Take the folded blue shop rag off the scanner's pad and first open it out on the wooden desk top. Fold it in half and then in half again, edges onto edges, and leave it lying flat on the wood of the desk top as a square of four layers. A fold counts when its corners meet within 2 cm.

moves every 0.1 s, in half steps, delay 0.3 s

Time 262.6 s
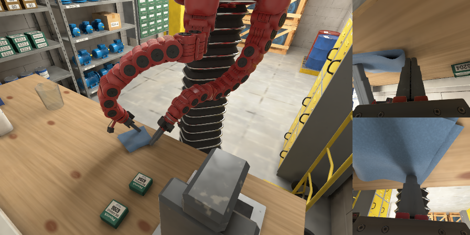C538 R456669438538586535433500574000e459570421 L473667412440571463553500415000e554621468

L491486531
L490496531
L490512525
L493528519
L496534512
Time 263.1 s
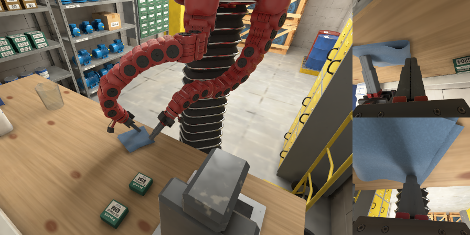C538 R456669438538586535433500574000e459570421 L473662416439571463552501415000e554620470

L499534508
L499528504
L501524504
R499500508
R496500512
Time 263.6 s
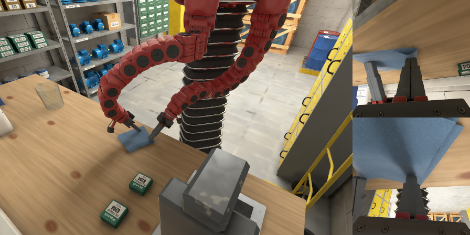C538 R456669438538586535433500574000e459570421 L472667418439571463552501415000e554621472

R492500515 L502508502500500498500
R489500519
R489496519
R490488517
R492470513
